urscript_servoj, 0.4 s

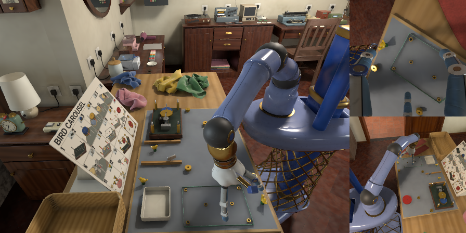R joints -48 54 4 58 9 78 48, 384 462 76, -27 0 -96, 96 0 -27, 142, tips 0 -81 147, 70 40 146, -70 41 146. Torso joints 515. Base. Camera 556 849 648, 0 -81 -58, -100 2 -3
servoj([-0.8339, 0.9391, 0.0679, 1.0157, 0.1599, 1.3694, 0.8298])
rq_move(0)
set_thumb([0.000, -0.081, 0.147])
set_index([0.070, 0.040, 0.146])
set_middle([-0.070, 0.041, 0.146])
set_torso([0.515])
set_base([0.000, 0.000, 0.0000])

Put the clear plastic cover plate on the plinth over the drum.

servoj([-0.8299, 0.9706, 0.0677, 1.0224, 0.1590, 1.3325, 0.8187])
set_middle([-0.070, 0.040, 0.146])
